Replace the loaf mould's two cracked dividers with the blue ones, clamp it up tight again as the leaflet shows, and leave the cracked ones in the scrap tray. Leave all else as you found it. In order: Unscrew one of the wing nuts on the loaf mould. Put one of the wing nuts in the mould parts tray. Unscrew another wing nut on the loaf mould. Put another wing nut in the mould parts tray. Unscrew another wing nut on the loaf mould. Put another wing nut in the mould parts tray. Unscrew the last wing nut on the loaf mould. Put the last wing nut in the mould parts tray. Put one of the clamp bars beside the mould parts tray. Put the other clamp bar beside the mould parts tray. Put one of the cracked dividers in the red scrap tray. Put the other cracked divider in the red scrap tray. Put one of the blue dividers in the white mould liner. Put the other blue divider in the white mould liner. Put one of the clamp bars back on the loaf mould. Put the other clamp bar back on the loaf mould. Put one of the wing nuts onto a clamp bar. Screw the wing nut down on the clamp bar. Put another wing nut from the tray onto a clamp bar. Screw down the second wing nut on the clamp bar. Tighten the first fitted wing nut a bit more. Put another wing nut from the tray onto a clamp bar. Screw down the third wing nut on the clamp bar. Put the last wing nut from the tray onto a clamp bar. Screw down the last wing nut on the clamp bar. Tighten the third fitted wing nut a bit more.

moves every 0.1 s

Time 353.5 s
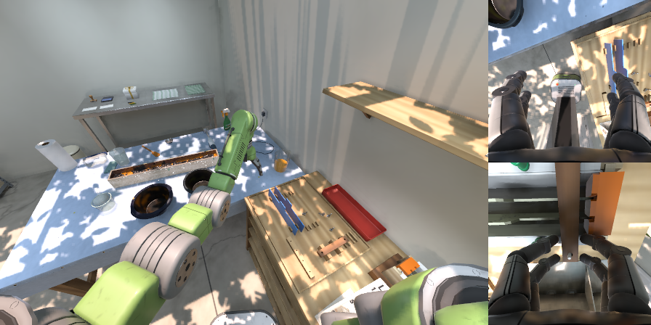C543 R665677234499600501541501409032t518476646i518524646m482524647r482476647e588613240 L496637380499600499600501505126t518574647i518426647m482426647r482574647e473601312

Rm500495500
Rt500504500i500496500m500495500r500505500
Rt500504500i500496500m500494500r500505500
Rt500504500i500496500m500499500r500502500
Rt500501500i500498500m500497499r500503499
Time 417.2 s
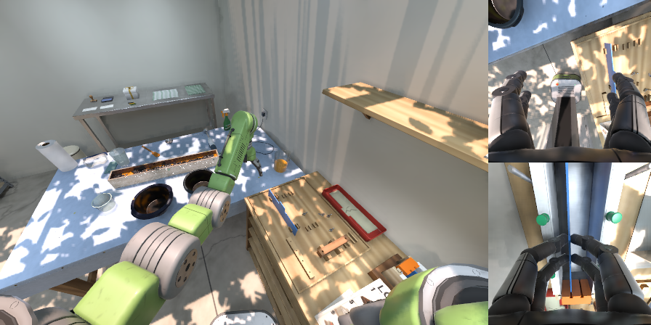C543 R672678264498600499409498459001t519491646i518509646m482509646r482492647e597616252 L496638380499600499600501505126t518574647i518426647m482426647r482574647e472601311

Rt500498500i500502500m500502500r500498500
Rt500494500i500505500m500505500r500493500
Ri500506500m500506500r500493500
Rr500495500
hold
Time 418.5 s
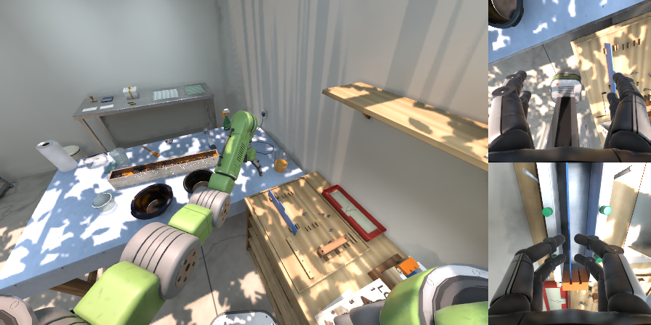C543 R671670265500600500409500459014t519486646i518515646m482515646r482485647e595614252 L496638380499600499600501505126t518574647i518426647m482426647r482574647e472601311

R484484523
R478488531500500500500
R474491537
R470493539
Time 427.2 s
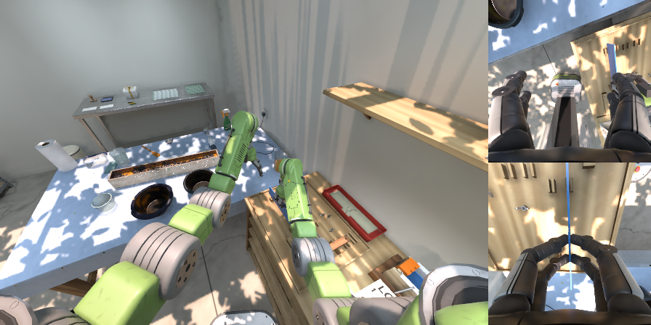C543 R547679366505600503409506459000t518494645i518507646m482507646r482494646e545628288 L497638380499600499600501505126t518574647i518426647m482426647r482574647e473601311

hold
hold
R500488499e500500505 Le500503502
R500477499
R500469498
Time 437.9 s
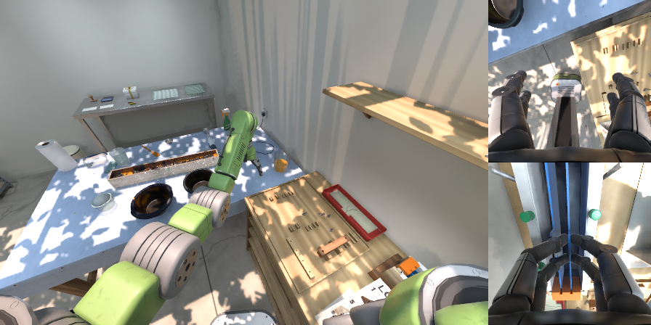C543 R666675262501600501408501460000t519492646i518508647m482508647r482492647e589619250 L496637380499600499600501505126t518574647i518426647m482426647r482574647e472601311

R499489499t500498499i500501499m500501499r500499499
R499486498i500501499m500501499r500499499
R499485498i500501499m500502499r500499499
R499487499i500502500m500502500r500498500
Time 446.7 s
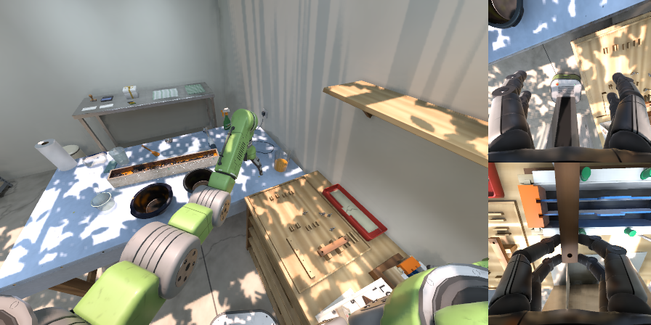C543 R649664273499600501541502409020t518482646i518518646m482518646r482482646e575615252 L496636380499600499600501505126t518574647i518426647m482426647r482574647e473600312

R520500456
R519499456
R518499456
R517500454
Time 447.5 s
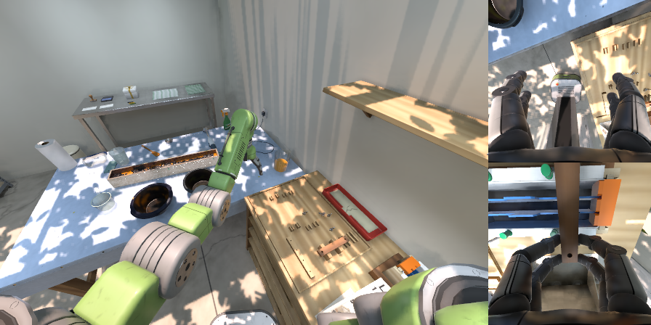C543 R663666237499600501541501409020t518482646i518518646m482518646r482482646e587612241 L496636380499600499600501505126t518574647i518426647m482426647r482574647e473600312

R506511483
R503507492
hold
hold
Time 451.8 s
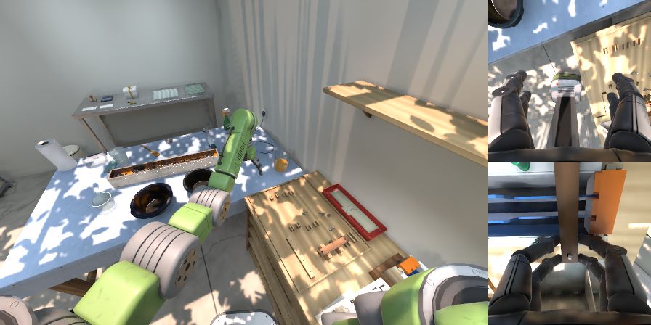C543 R665677234499600501541501409023t518480646i518519646m482519646r482480647e588616240 L496636380499600499600501505126t518574647i518426647m482426647r482574647e473600312

Rt500499500i500502500m500502500r500499500
Rt500498500i500502500m500502500r500499500
Rt500497500i500504500m500503500r500497500
hold
Ri500504500
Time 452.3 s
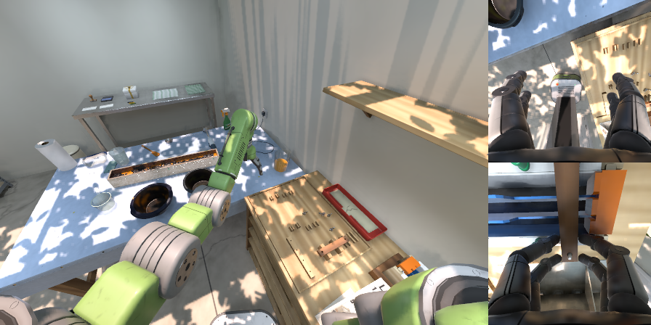C543 R665677234499600501541501409029t518477646i518522646m482522647r482478647e588616240 L496636380499600499600501505126t518574647i518426647m482426647r482574647e473600312

hold
hold
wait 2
R499496499t500500499
R499492499i500499500
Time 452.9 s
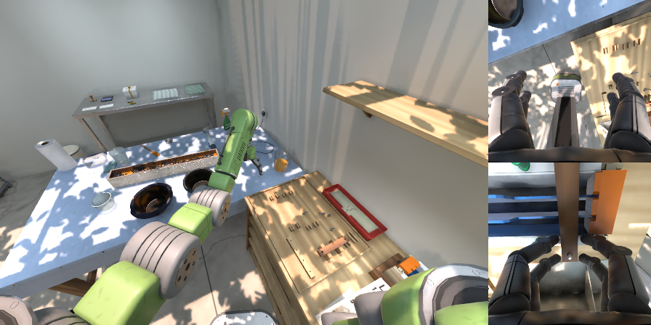C543 R665676234499600501541501409032t518477646i518525646m482523647r482477647e588616240 L496636380499600499600501505126t518574647i518426647m482426647r482574647e473600312

R499488499i500499500m500501500
R498485499t500499501r500499500
R499480499i500500501
R499478500500501500500t500499501
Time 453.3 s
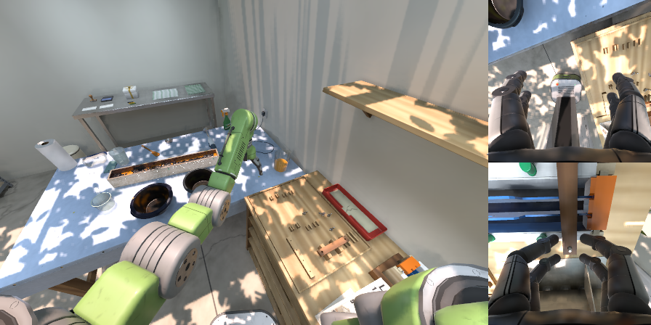C543 R665671234499600501541501409031t518476646i518524646m482524647r482476647e588614240 L496636380499600499600501505126t518574647i518426647m482426647r482574647e473600312

R498481504500507500500
R496488511500513501500
R492493521500517501500
R490495529500518500500
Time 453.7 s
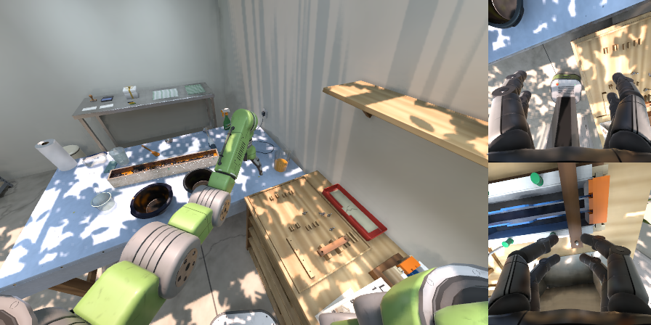C543 R663665239499600500526501403032t518476647i518524647m482524647r482476647e587612242 L496636380499600499600501505126t518574647i518426647m482426647r482574647e473600312

R488496535500519500500
R487497537500519500500
R488498535501518500500
R490498530501518500500
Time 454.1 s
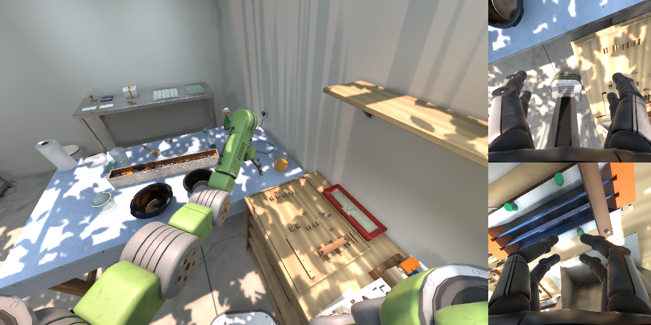C543 R659664254500600500499500400032t518476647i518524647m482524647r482476647e583615247 L496636380499600499600501505126t518574647i518426647m482426647r482574647e473600312

R490499527501518501500
R490499524501518500500
R490499522500518500500
R490499522500518500500
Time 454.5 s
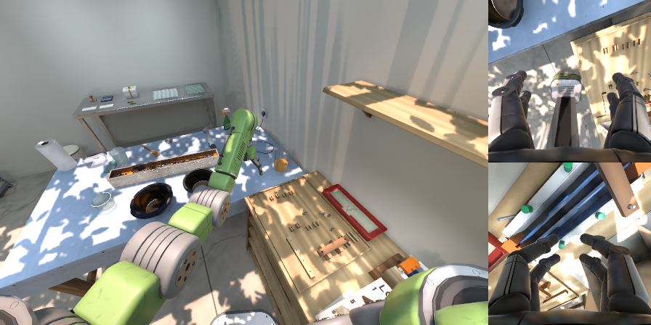C543 R655664265500600501473501404032t518476647i518524647m482524647r482476647e581617250 L496636380499600499600501505126t518574647i518426647m482426647r482574647e473600312

R489499522501518500500
R488499521501518500500
R488499520500518501500
R488499520500518501500
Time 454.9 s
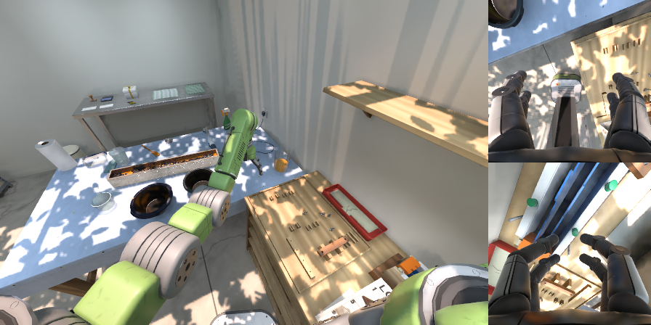C543 R652663274500600501451501413032t518476647i518524647m482524647r482476647e579619253 L496636380499600499600501505126t518574647i518426647m482426647r482574647e473600312

R488498520500518500500
R488499519501518500500
R488499519501519500500
R488499520500519500500
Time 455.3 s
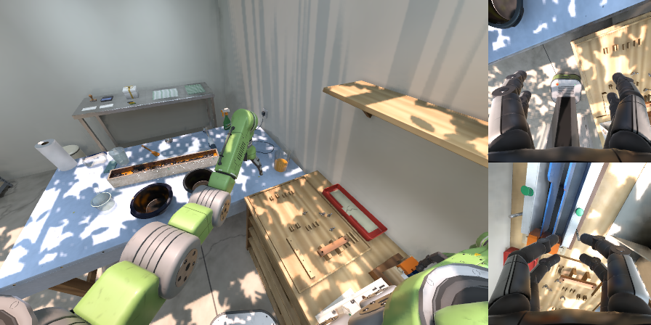C543 R647663283500600501427501431032t518476647i518524647m482524647r482476647e577621256 L496636380499600499600501505126t518574647i518426647m482426647r482574647e473600312

R488498520500518500500
R488499520501518500500
R487500519500518500500
R486500519500518500500e496499506
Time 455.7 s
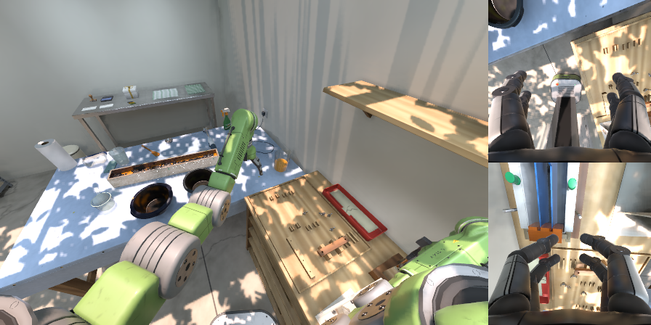C543 R642663292501600501412501453032t518476647i518524647m482524647r482476647e575623258 L496636380499600499600501505126t518574647i518426647m482426647r482574647e473600312

R486500519500518500500
R485501519501518500500
R485502519501518500500e495502506
R484502519501518500500
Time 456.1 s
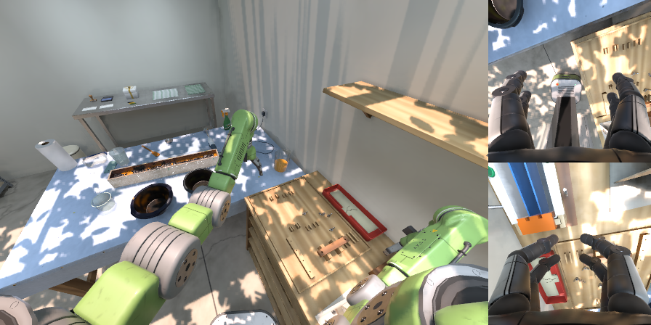C543 R636665300501600501403501478032t518476647i518524647m482524647r482476647e573624261 L496637380499600499600501505126t518574647i518426647m482426647r482574647e473601311

R484503518500518500500
R485504517500518500500
R485503517500519500500e496502506
R484503516501519501500
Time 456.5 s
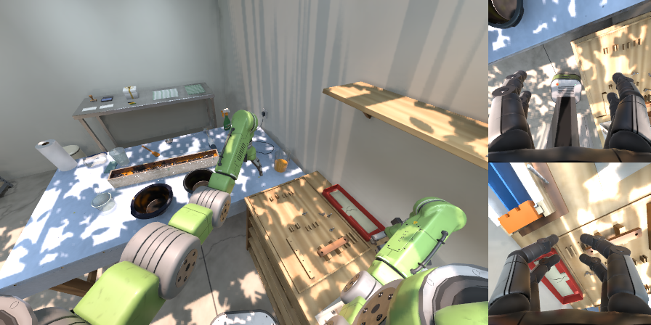C543 R630667308502600500400502505032t518476647i518524647m482524647r482476647e571626263 L496637380499600499600501505126t518574647i518426647m482426647r482574647e473601311

R484504515501518501500
R486504514501518500500
R486503514500518500500
R486504512500518500500
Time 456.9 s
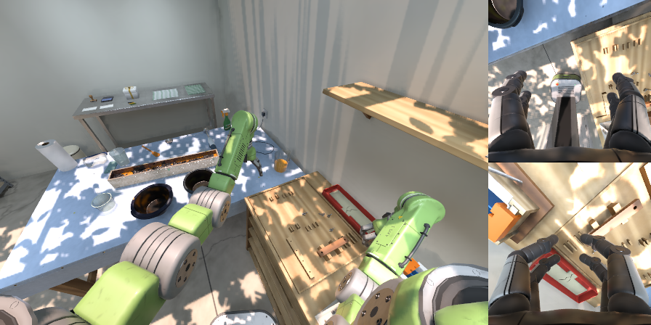C543 R624669315501600500405501531032t518476647i518524647m482524647r482476647e569629265 L497638380499600499600501505126t518574647i518426647m482426647r482574647e473601311

R487504512500518500500
R486505511500518500500
R486505511501518500500
R486505511501518500500
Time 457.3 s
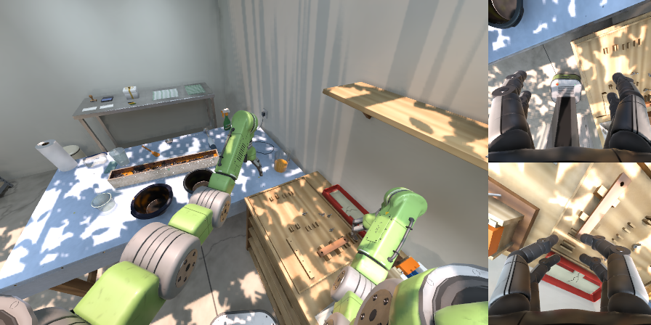C543 R619672320501600500416501555032t518476647i518524647m482524647r482476647e567632266 L497638380499600499600501505126t518574647i518426647m482426647r482574647e473601311

R486507510500518500500
R487509509500519500500
R489510508501519500500
R491512505501518500500
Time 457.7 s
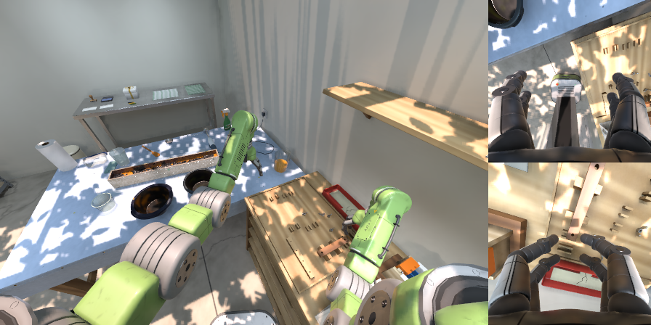C543 R614676324501600500434501575032t518476647i518524647m482524647r482476647e566635268 L497638380499600499600501505126t518574647i518426647m482426647r482574647e473601311

R494518502500518500500
R496522500500517500500
R498524499500514500500
R499523499501511500500
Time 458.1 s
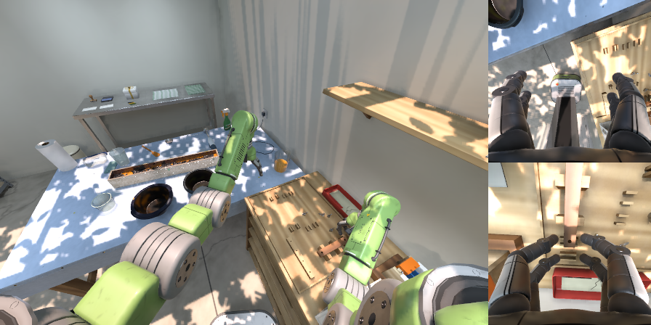C543 R612685325501600499454502589032t518476647i518524647m482524647r482476647e565640267 L497638380499600499600501505126t518574647i518426647m482426647r482574647e473601311

R499514499501506500500
R499505499
hold
hold
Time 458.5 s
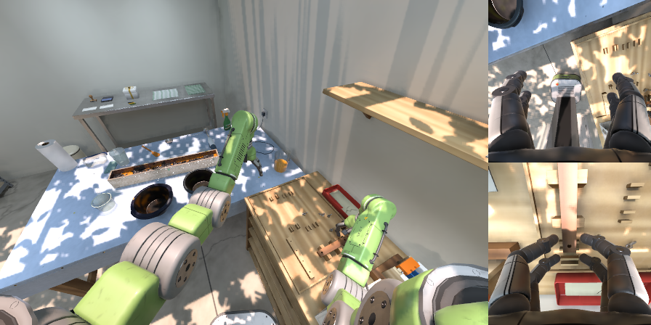C543 R612689325501600499459501591032t518476647i518524647m482524647r482476647e564641267 L497638380499600499600501505126t518574647i518426647m482426647r482574647e473601311

R499502498e501505501
R499506499
R500508499
R500508500
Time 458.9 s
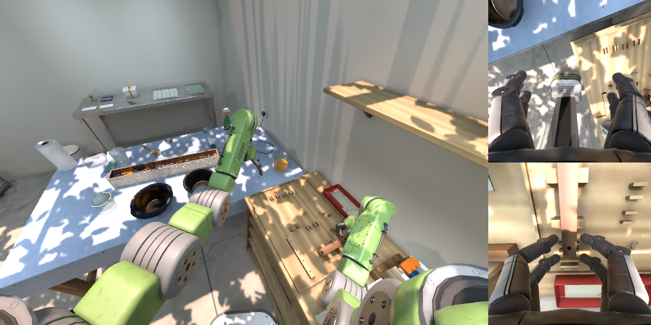C543 R612690325501600499459501591032t518476647i518524647m482524647r482476647e564642267 L497636380499600500600501505126t518574647i518426647m482426647r482574647e473600311

R499508498
R498507498
R499505499
R499505499
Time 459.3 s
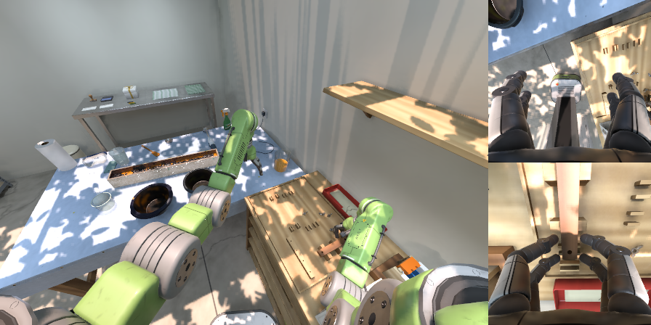C543 R612693325501600499459501591032t518476647i518524647m482524647r482476647e564643266 L497637380499600499600501505126t518574647i518426647m482426647r482574647e473600311

R499503499
R499502499
hold
hold
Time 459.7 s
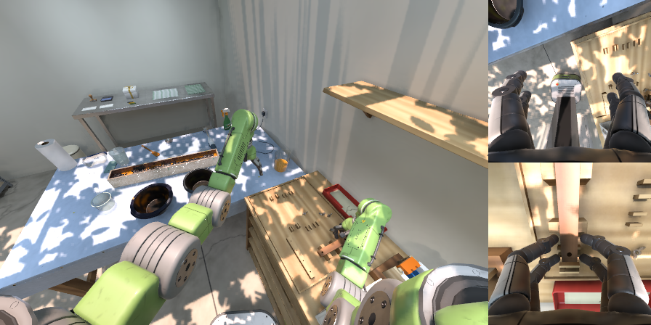C543 R612695325501600499459501591032t518476647i518524647m482524647r482476647e564643266 L497637380499600499600501505126t518574647i518426647m482426647r482574647e473600311

hold
Rt500505500i500494500m500495500r500505500
hold
Rt500505500i500494500m500495500r500505500
Rt500505500i500495500m500495500r500505500
Rt500504498i500493497m500495498r500506498
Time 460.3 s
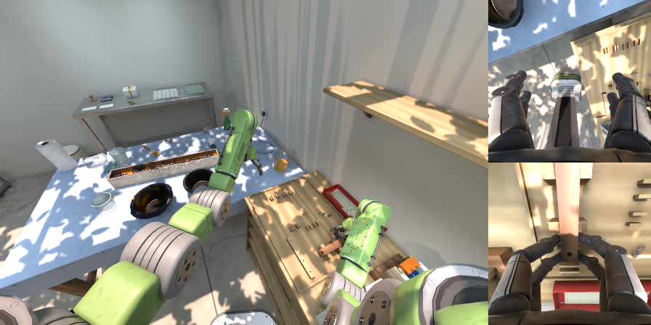C543 R612695325501600499459501591023t518480647i518520648m482520647r482480647e564643266 L497637380499600499600501505126t518574647i518426647m482426647r482574647e473600311

Rt500511496i500483493m500485494r500516494
Rt500517493i500474488m500476489r500525489
Rt500518492i500473487m500475488r500526488
Ri500474488m500476489
hold
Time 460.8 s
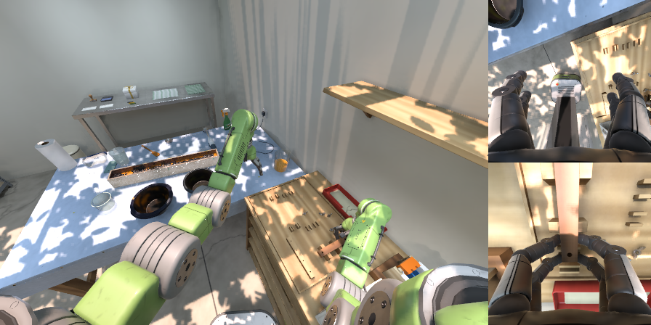C543 R612695325501600499459501591020t518482646i518518646m482518646r482482646e564643266 L497637380499600499600501505126t518574647i518426647m482426647r482574647e473600311

hold
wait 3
R499497499
R500494499
R500492499
